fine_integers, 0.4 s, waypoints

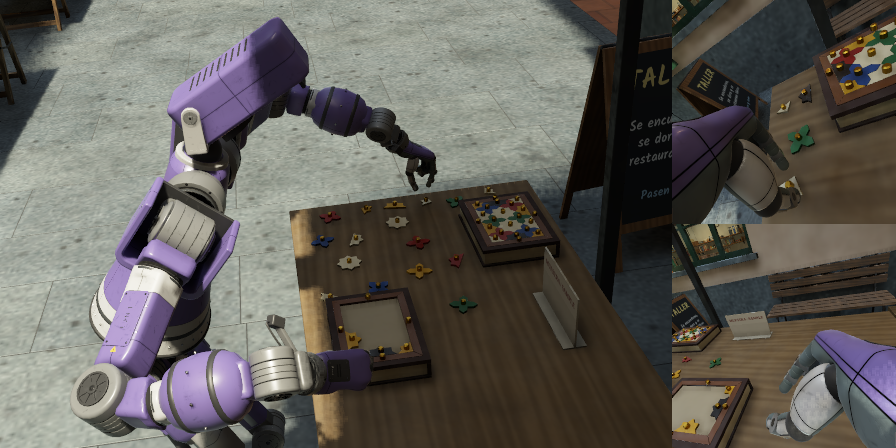R 335 -346 212, -5 71 -71, 100 6 0, 15, tips 15 26 124, 15 68 125, 6 44 74, -10 40 66. L 498 535 75, 0 -1 -100, -89 -45 1, 12, tips 15 -28 124, 15 -66 126, 7 -44 75, -10 -40 66. Base. Camera 438 -1413 1135, -8 85 -51, 100 4 -9
33540,-34621,21222,-16928,-18065,-7046,1480,1508,2589,12436,1547,6771,12539,646,4367,7414,-996,4021,6573,49760,53452,7541,26717,-16386,19,1242,1462,-2770,12410,1521,-6641,12555,658,-4384,7476,-982,-4010,6572,0,0,0

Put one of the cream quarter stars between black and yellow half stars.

33529,-34639,21215,-16924,-18062,-7045,1436,1475,2578,12436,1530,6814,12534,642,4376,7433,-995,4031,6544,50716,56542,5389,26998,-16084,15,1185,1477,-2766,12407,1509,-6626,12480,654,-4377,7478,-982,-4003,6571,-8,-4,0
